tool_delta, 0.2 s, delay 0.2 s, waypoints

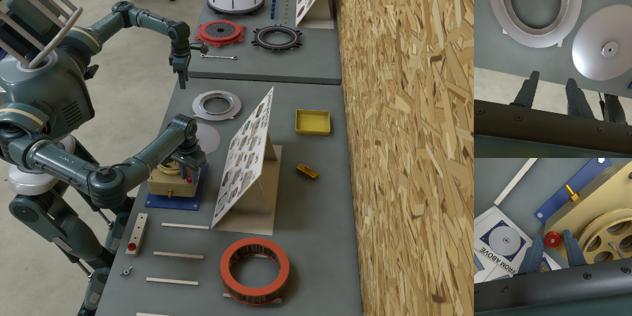R -163 1085 1067, 0 100 0, -83 0 56, 32. L -212 1037 1526, 0 100 0, -11 0 -99, 43. Base. Camera 2019, -1 68 73, 100 1 0

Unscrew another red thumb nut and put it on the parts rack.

R500500500500500596500 L501499499498500500500 B499500500
